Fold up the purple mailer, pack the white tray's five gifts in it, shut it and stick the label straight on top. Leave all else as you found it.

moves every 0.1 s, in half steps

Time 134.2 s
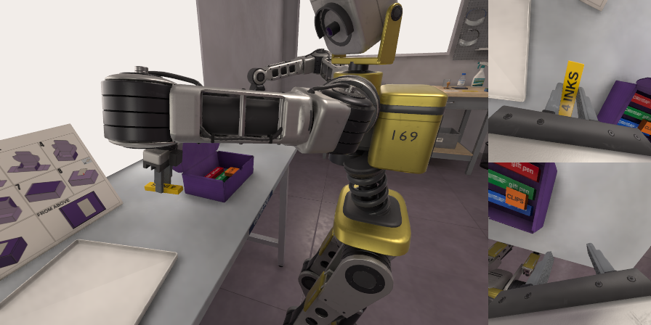C523 R511573499500600500484500599064e578508522 L439583399480598506528500596026e466515327

L577502600500510500500e479486586
L570502607501510498500e484488597
L566502611501512498500
L563502614500512500500
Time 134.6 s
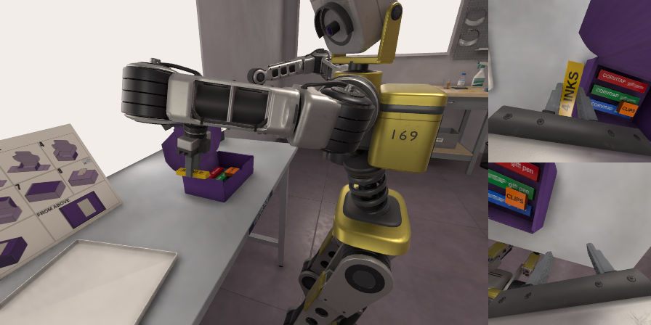C523 R511573499500600500484500599064e578508522 L457583425481598507537500593026e462513348

L562502612500510500500
L558502606502510501500e515500605
L546502582502508501500
L530500555502506501500
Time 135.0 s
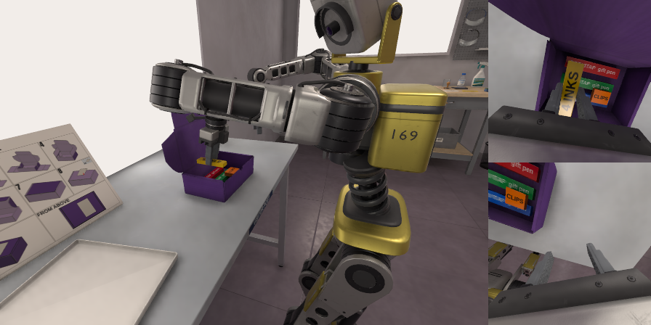C523 R511573499500600500484500599064e578508522 L468584446481598508542501591026e465514371

L514500525
L503500508
hold
hold
L498510499
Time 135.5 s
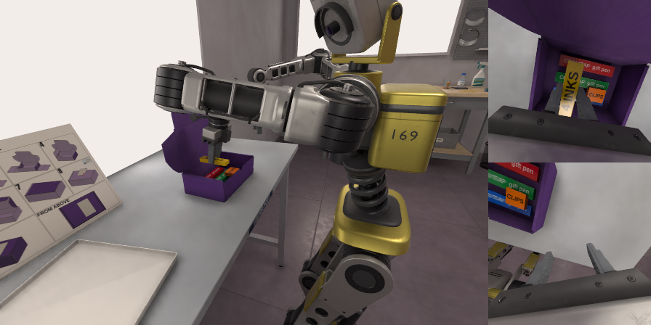C523 R511573499500600500484500599064e578508522 L469584448481598509543500590026e466514374

L498522499
L500540500
L500556500
L499564502
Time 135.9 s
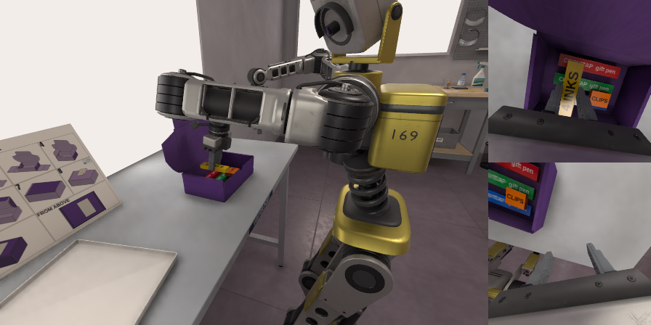C523 R511573499500600500484500599064e578508522 L469592448481598509543500590026e465519375

L499560502
L501546503
L502530501e503510510
L500518500
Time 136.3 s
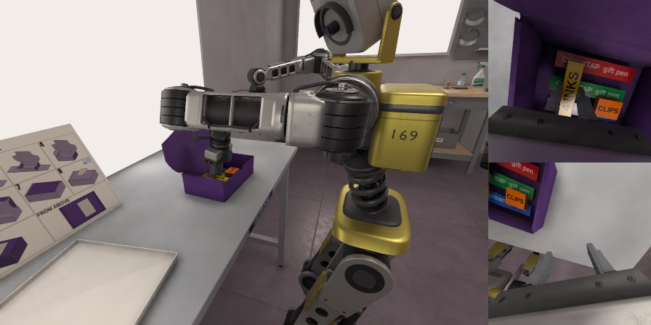C523 R511573499500600500484500599064e578507522 L469602448481598509543500590026e466524377

L498512499500500500514
L500506500500500500509
hold
hold
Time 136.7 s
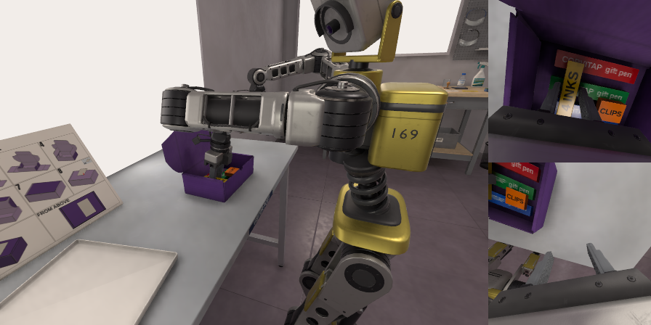C523 R511573499500600500484500599064e578507522 L469604448481598509543500590035e466525377

hold
hold
R496496500499496502500 L500480500
R489492500499490502500 L500454500
R481484499497482503500 L499426497501502498500
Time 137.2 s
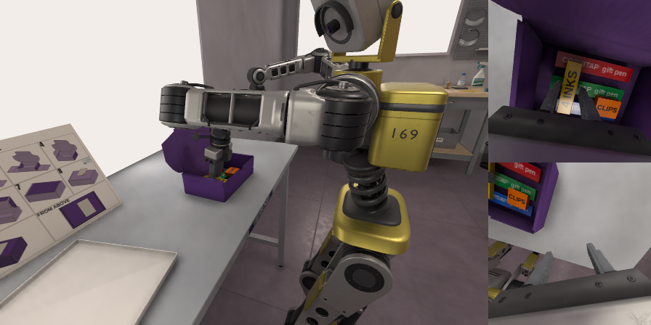C523 R510572499499600499481500598064e578507522 L469599448481598509543500590035e466522376

R472476500494476504500 L496408494499508497504
R465470502493470506500 L487414484498526499500
R461468500495464509500 L477432472500546500509e491464445
R460468499495462509500 L469444464501558498500e490474436
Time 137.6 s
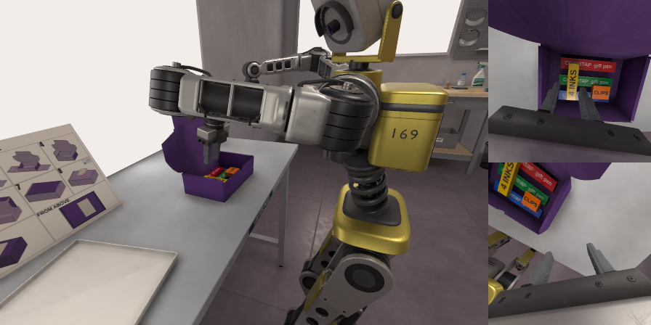C523 R502566499495600494459503591064e574506521 L466581445483598513560500580035e464514368

R460466499493462508500 L469446462501562498514e491484434
R459466501493462508500 L469448462501564498500e493490440
R461468502495464507500 L469450462499564497505
R459468501495464507500 L470450461499564497500
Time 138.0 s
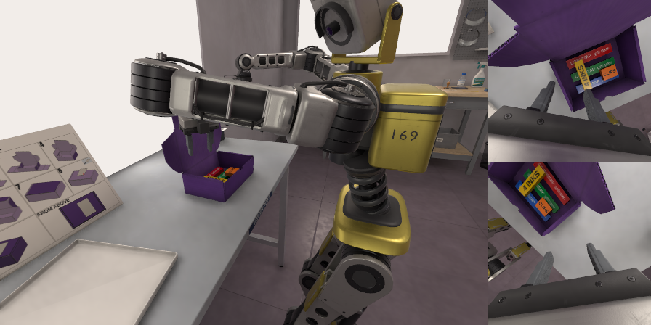C523 R495560499493599488438505578064e569505519 L460571437491598519587499549054e463511354

R456470502493466506500 L468450460501564498505
R453476505497468503500 L468450460501564498500
R449482510500472500500 L469450462499562497504
R443488514501476498500e434492470 L464454471499560497500e502490494
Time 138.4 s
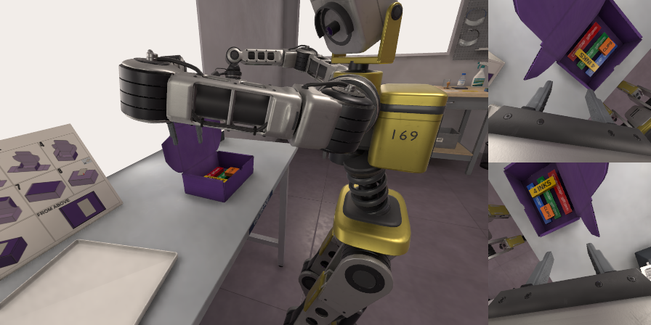C523 R483553500494598483419505558064e558505516 L453558428503598520600497498063e463511346

R442492518501478496500e429492462 L454462486497554497500
R446496518505482493500 L440476511493546497500
R453500516505486493500 L430488531488536498500
R465500514503490497500 L439496536489526500500
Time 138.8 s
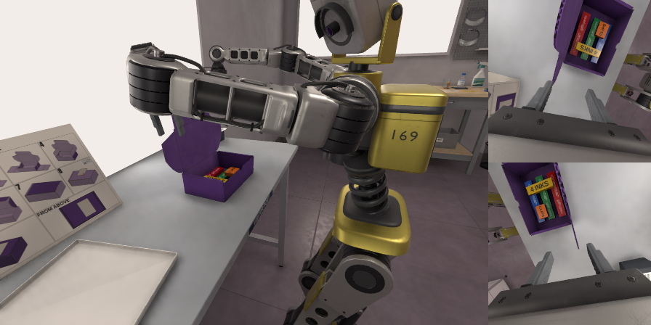C523 R472552504501599484411508546064e543505507 L440552429512598513593493464063e463510357

R477500508503494499500 L454498530491518501500
R489498502 L475500516
hold
R500500500500500500500 L497502501499500502500
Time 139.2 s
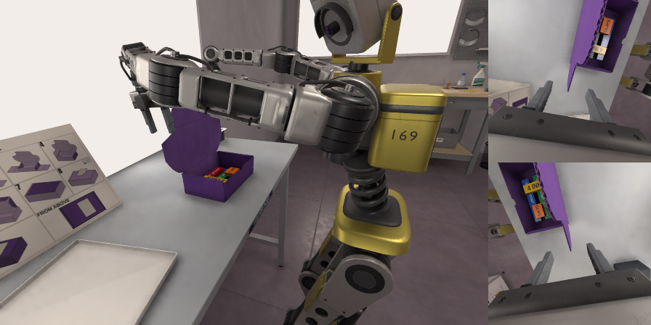C523 R468552505502599485410508543064e538505504 L434552433513599508590491457063e465510369

hold
hold
R500522496500500500484 L503522499500500500484
R500544489502498501460 L506544496501500503460
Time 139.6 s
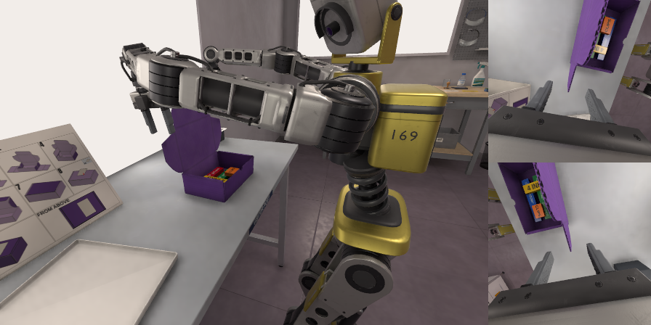C523 R468554504502599485410508543060e539506504 L434554433513599507590492457055e465511369

R498556489502498501460 L505556498501498503464e491518479
R500550489 L506552500
R500534494 L506532502
R499514497500500500480 L501514503500500500480
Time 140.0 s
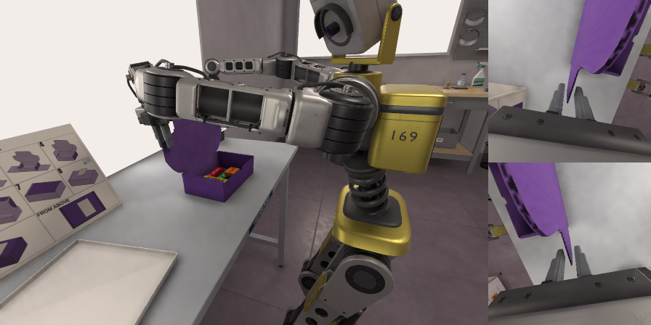C523 R468564502502599486410508542020e539510506 L435564433512599508590493458019e463515365

R501504498 L500504500
R501502498500504500500 L502502501500496500500
R507502494502526501500e515488510 L509502499498476499500
R513502488503548499500e527480515 L517502496497452501500
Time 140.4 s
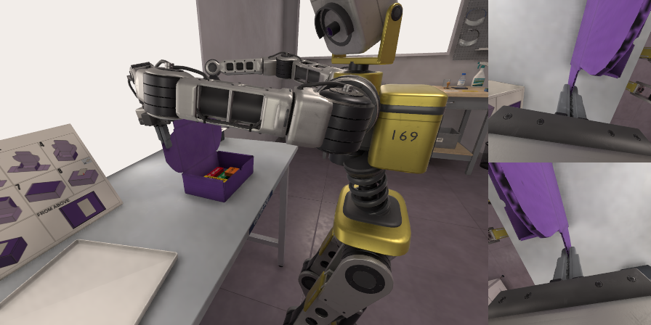C523 R469564502501599487414507550002e541510507 L436564432511599508593492464002e463515364

R517500485503558499500 L523502496497442503500
R515502482503560499500 L524502499497440503500
R512502479503560499500 L523502502497440501500
R511502478504560501500 L524502505497440501500
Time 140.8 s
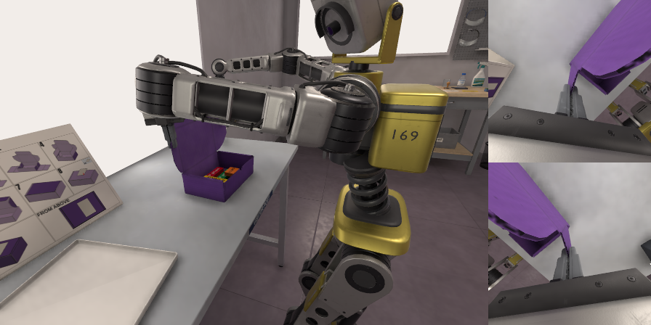C523 R473564499497599491443506582002e546506510 L441564432505599509600494507002e463513359

R509502476504560501500e518482505 L525502508497438503500
R509502476503560503500e515478501 L525504508499438504500
R508504475503558503500e511478498 L524504511499440504500e504482501
R506504474503558503500 L523504513499440504500e506480507
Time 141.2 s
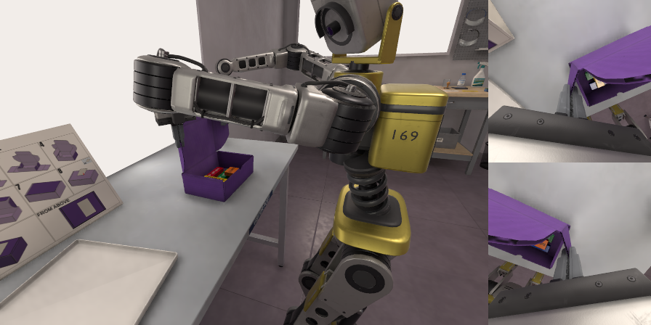C523 R475564494492600497484502599002e550502511 L446564433497600509587498550002e463510358

R502504473502560505500 L523506513500440504500
R502506473503560508500 L522506515502440507500
R499506474503558508500 L522508515503440508500
R501508475504554512500 L522508515505444508500
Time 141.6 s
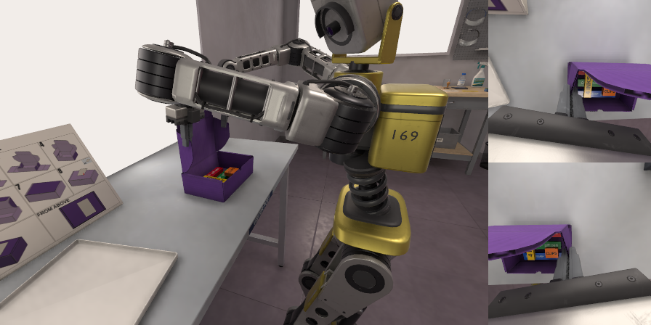C523 R476564488487599504528500596002e550498509 L451564436488599508556500583002e464506360

R513514477508540523500e520476499 L526516506512460520500
R525522480513522533500e536476507 L532524495517476532500
R533530481515510538500e539492515 L535530486520490538500
R534534483517504539500e532518523 L534536485519496540500
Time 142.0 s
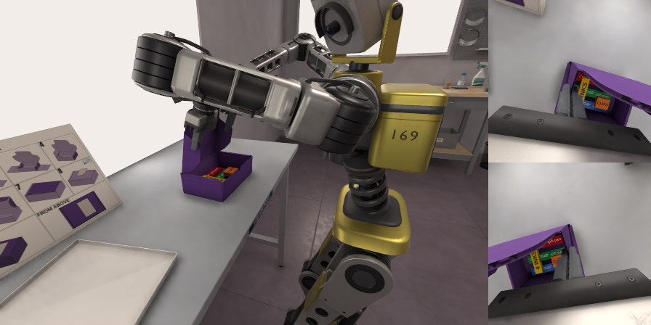C523 R481568483465592517547501588002e557494511 L458568435465592516538499592002e465503357

R534538485518500537500e521538528 L530538484518498541500
R529534486517500534500e511552528 L527534485518500537500
R517522489509500521500 L518522492511500521500
R503508497502500507500
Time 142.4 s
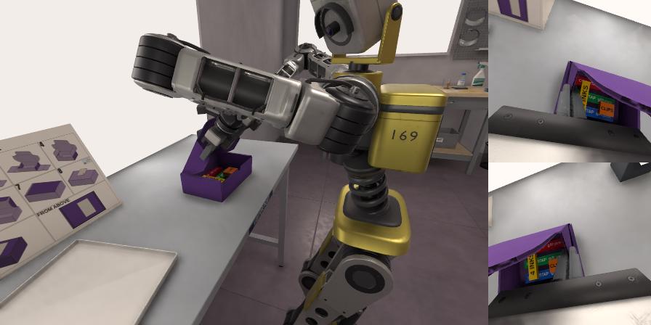C523 R487574480443578528547502588002e560502516 L463574432443578527539497592002e465504358

hold
hold
L504502500500500500514
L508500497498500499513
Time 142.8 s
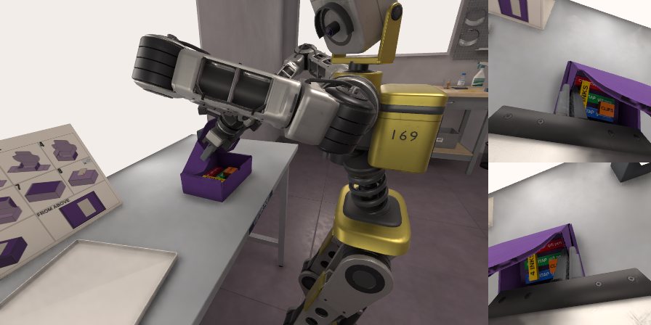C523 R487574481443577528546503589002e560503516 L464575432443578527539497592016e465504359

L516488491496504500500e505482498
L520472488495508502500e508472490
L521466485495510502500e509472487
L519472484496508500504
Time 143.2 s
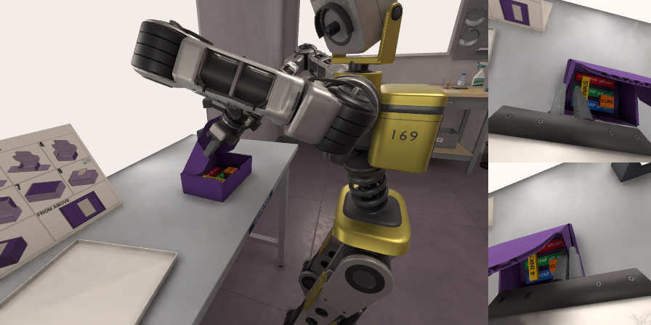C523 R486574481443578527546503589002e560502516 L468569429443578527544501590015e466499357

L510488485501504492500
L498504484507502481510
L490514475515498467500
L491514467522496455508
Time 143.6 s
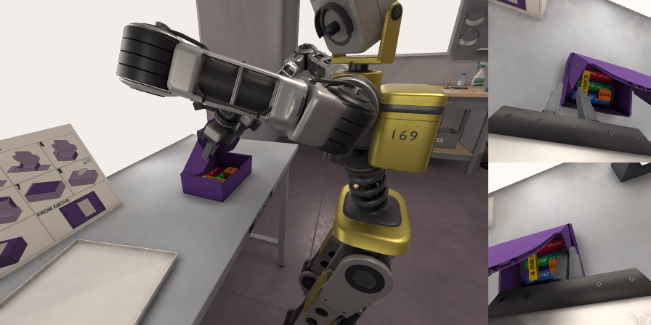C523 R486574481443578527546503589002e560502516 L468570425458585533543486589034e465501345

L493508463525496447500
L494500466525498445506
L501498475526498444500e524538411
L509496487526496444500
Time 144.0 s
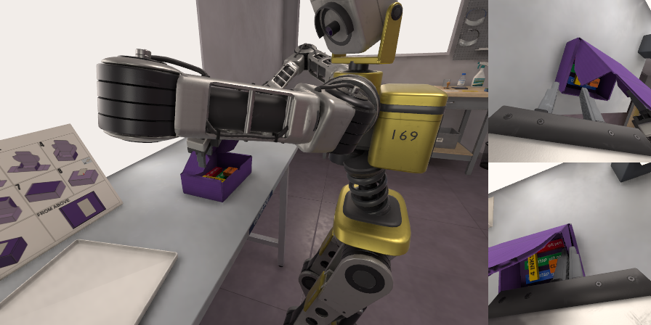C523 R486574481443578527546503589002e560502516 L468570418494586550528454584040e469511321

L520502503526496444500
L530508518527496442503
L530506522528496440500
L526496523528496440500
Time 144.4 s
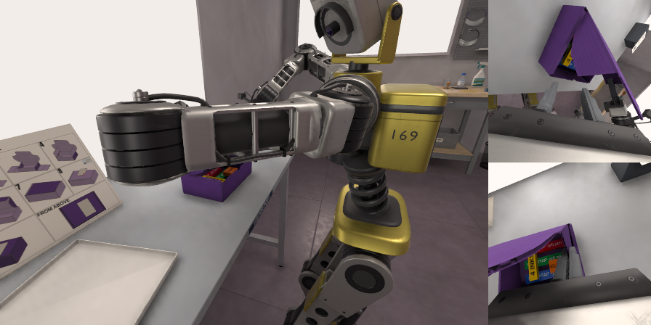C523 R487574481443578527546503589002e560502516 L473571421527570567499431573043e470521315

L518486520527496442500
L511476517527498442503
L501468513529498441500
R500502500 L492462510529496441500e508568501
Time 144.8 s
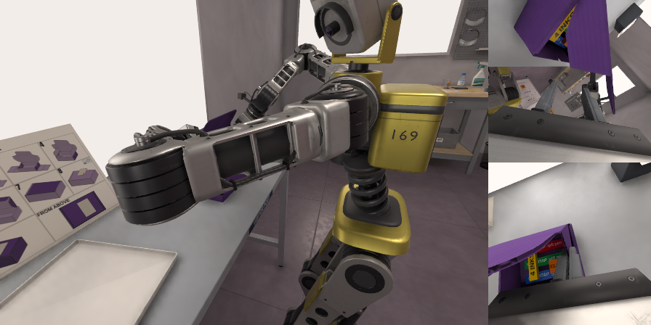C523 R487574481443578527546503589002e560502516 L474565425549537579465425557046e471533314

L479458505528496440500e511576504
L468454499528496440503e514578508
L457452494528496440500e515580517
L453454495526498444500e520588525
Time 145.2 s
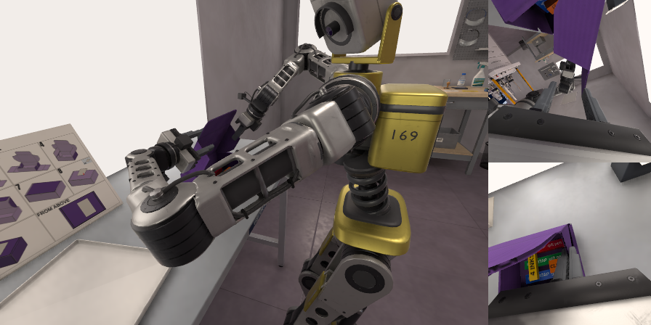C523 R487574481443577527546503589002e560502516 L466555424554497584433439541049e474549316

L472462511520498460500e517576532
L499474530511498476500e509550533
L507486526504500489500e502524522
L504496512
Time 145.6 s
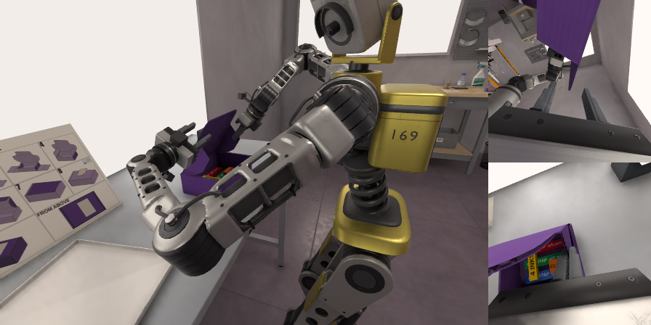C523 R487574481443577527546503589002e560502516 L465550428552482584423447536049e476561322

hold
hold
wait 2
L503498514500500500488e500508511
L508496529501500503470e501520524
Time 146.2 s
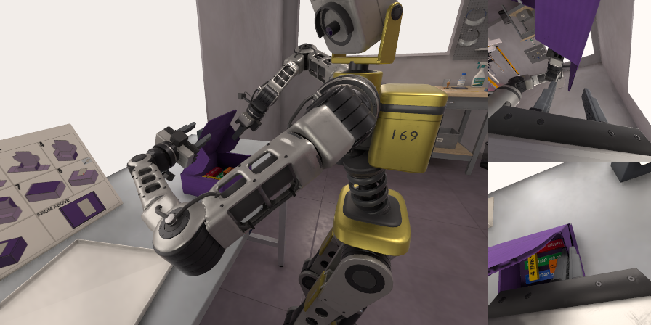C523 R487574481443577528546503589002e560502516 L465550430552482584423447536049e476561323

L512496535e503526531
L514496531e504524527
L511496521e504516519
L505498510500500500480e505512510
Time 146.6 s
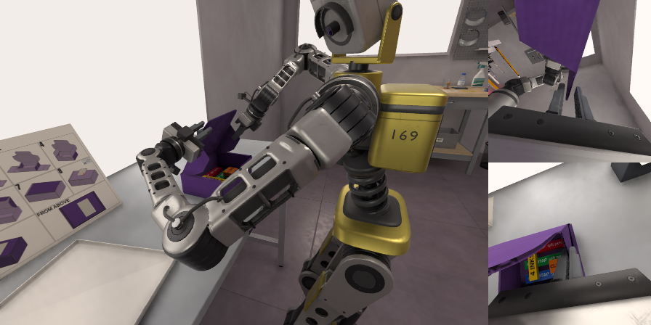C523 R487574481443577527546503589002e560502516 L468549436552482584424446536019e477566329

L501500503
R500502500500500500514
R500502500498500499512
hold
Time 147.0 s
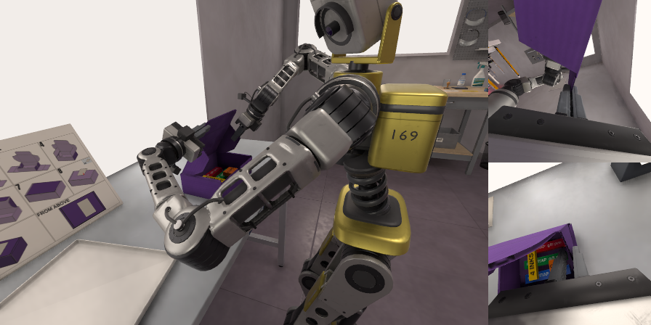C523 R487575481443578527546503589014e560503516 L468549436552483583424446536002e477567329

hold
R501498498
R506492496
R513482494
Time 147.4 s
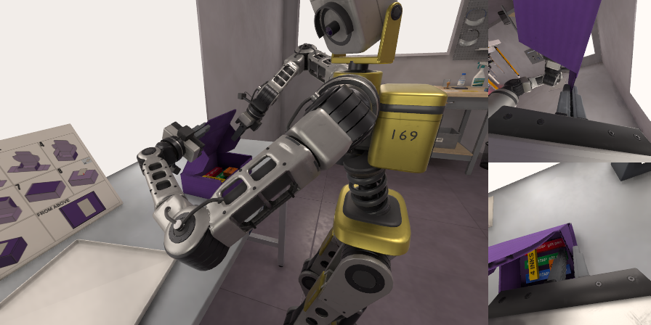C523 R487574480444578527547503588014e561502516 L468549436552483583424446536002e477567329

R521470491502500501505
R528462494503498499500
R536464523504484491494
R541470554506468485492
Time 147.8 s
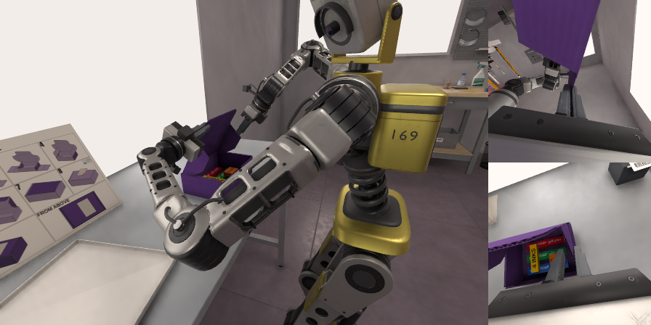C523 R493567481444579526542500591018e569500518 L468549436552482583424446536002e477567330

R543476572505460482500e627540527
R540478575505458481500e613550518
R531484559506466485500e578544509
R519490540507474488500e541534505 L502502501501500503500
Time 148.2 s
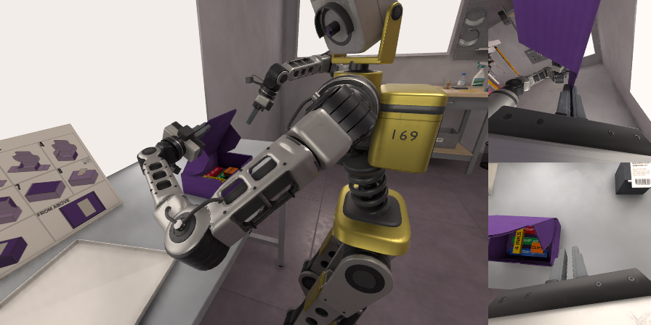C523 R502562496449585513514494599011e593509522 L468549436552483583424446536002e477567329

R509492521509472487500e510510502 L510510495511500521500e513522509
R502490505511468483497 L521520491520500542500e526542516
R500488500510464480506 L523528490525500552500e525538512
R498490499510462480500 L521530491526500555500e517524506
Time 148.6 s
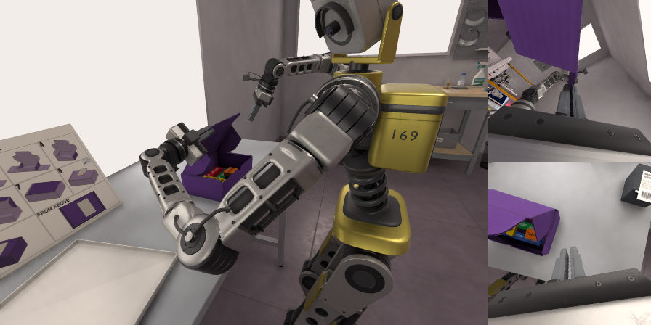C523 R503560498457590508490487599007e593509522 L472552434556487582441424528002e481573331

R498492499510464480500 L518530492528500556500e512514502
R500492500512464481500 L517528494528500556500
R500490500512462481500 L516528493528500556500
R500490500510462480493 L513530494526500555500
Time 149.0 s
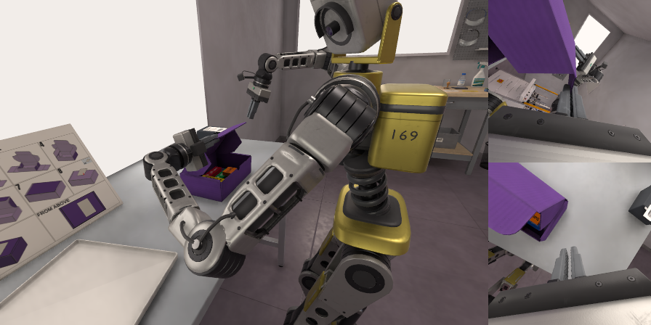C523 R503558498469595504460483590007e587505521 L475559433560495580477403511002e483576332

R499488502509464482500 L510530495526500555500
R500490500509464482500 L508532497528500556500
R499492497509464482500 L508534497528500556500
R495494492509466482500 L505532498527500553500
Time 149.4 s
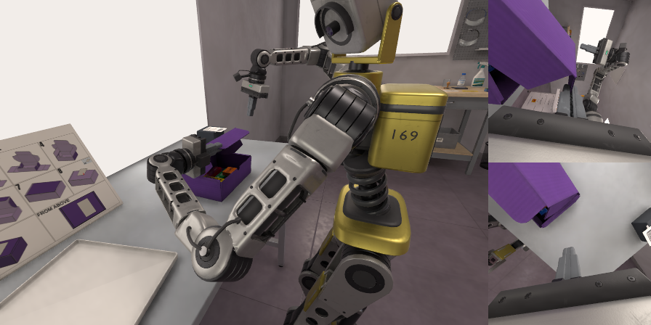C523 R503556498481598504435485574000e581502520 L477565432560504580518402492002e486579331

R485498473506472485500e455474485 L503532499527500553500
R475506454502476488500 L500532500526500555500e508506495
R464512437502480490500 L497532501526500555500
R459518424499484491500 L495530502527500553500
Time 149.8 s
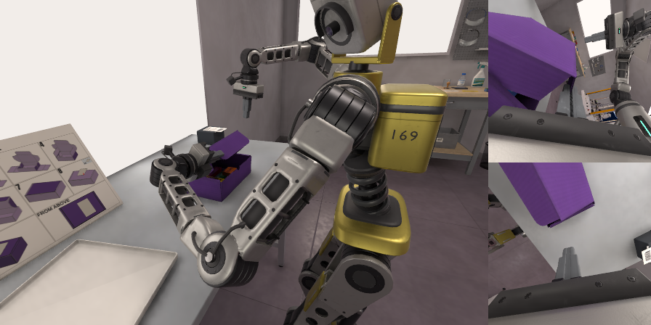C523 R498556489490599504421490560000e568497516 L478572432557513581555420474002e489580331

R456520419498486493500 L495530502527500553500
R454518418497484492500e420492463 L495530502527500553500
R454520418497484492500e420494456 L500536500524500548500
R456520419498486495500e424500453 L503540499522500543500
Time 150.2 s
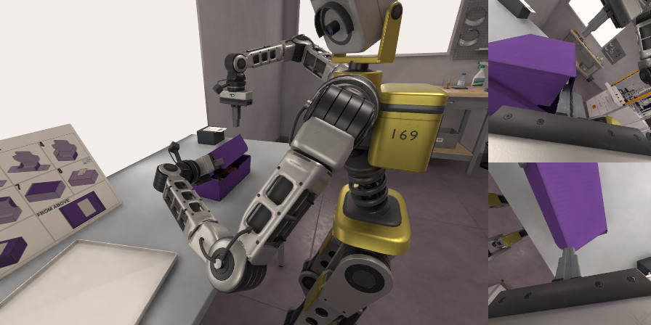C523 R488561471496600502414496550000e550495508 L477579432551519584579452462002e492583330

R462524425498488495500e433510457 L508546497520500538500
R468528438498488495500e444514461 L508544497517500532500
R478538462e462518477 L505528498511500521500
R489548483498498499500e478522491
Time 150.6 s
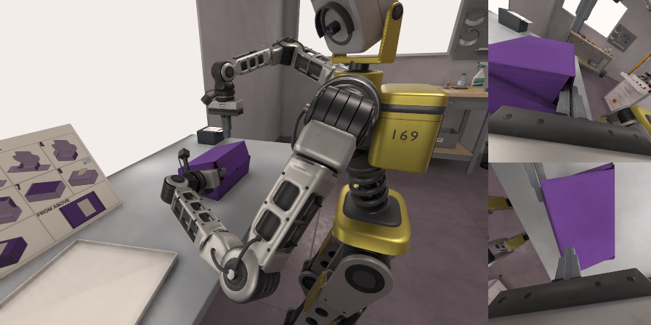C523 R482566458500600501410500543000e538498499 L478586431547519586587475458002e497586329

R494558498e487524499
R497554501
R499532502
R499512502
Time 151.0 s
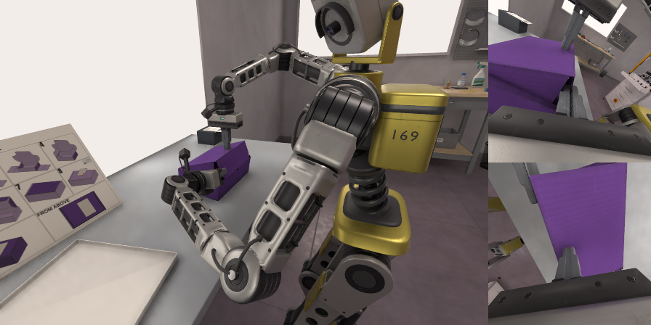C523 R481576457500600500410500543000e535502499 L479586431547519586587476457003e497586329

hold
hold
R489500506 L492512503497498501500
R479492509 L485508505496498500500
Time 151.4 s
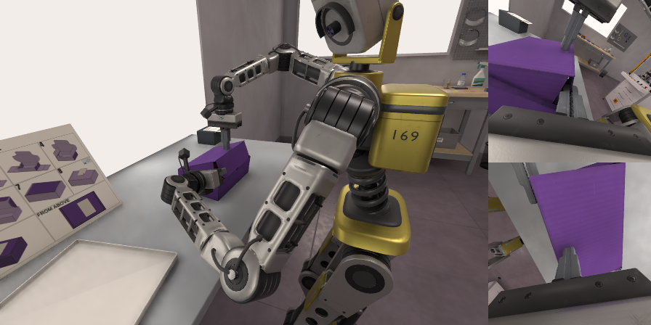C523 R480576457500600500410500543000e535502499 L478586431547519586587476458003e497586329

R476484512 L483504506496498499500
R479480509 L481500505
R485486505 L481496505497498501500
L483492506497500501500
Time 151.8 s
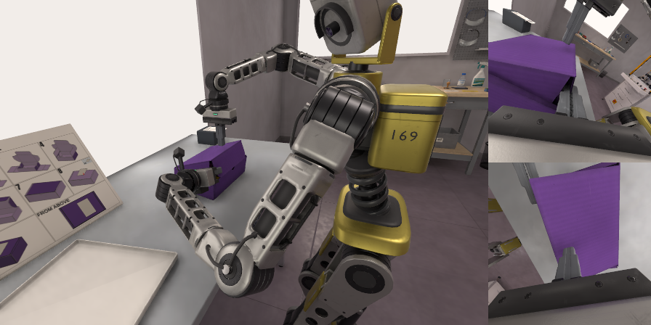C523 R476573459500600500410500543000e534502498 L474585433547520586587473458002e495586331

L492492505
hold
hold
R489502506
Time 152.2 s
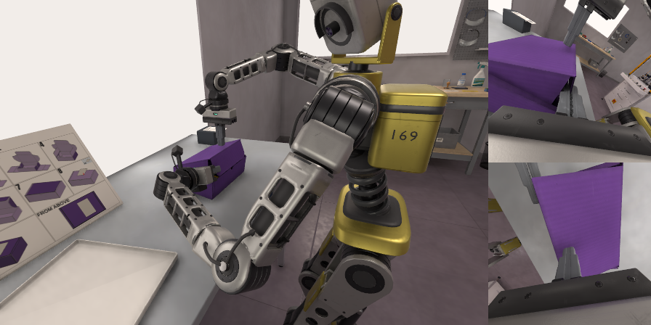C523 R475573459500600500410500543000e534502498 L474584433547520586587473458002e494585332

R476504512
R458508520
R442512527e473518477
R435512530
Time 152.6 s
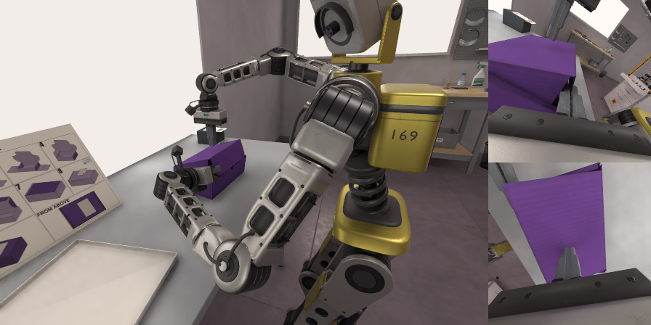C523 R465575464500600500410500543000e530505495 L474584433547520586587473458002e494585332

R432512532
R437516529
R448520525
R469530514
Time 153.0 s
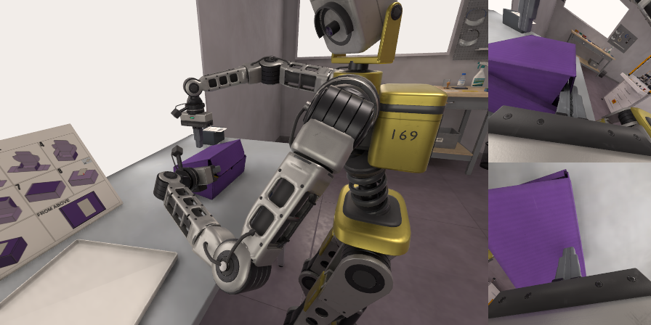C523 R453579470501600500410501543000e523513487 L474584433547520586587473458002e494585332

R490538505 L498500499
R495532502 L492500503
R492522505 L485498505501500503500
R490516505 L483498506
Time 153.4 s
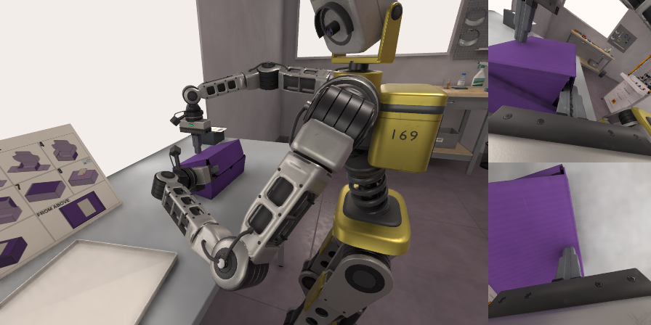C523 R451585471500600500410500543000e521517486 L472584434548520586587473458002e493585333

R492516505 L482500508502500505500
R492516503 L482500508
R492514503 L484500507
R492508503 L488500504
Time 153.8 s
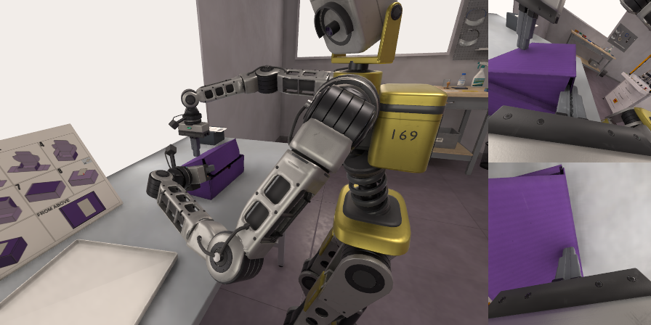C523 R449588472500600500410500543000e519520484 L468584435548520585587474457002e491584336

L492500503
R497502501 L495500502501498503500
hold
hold
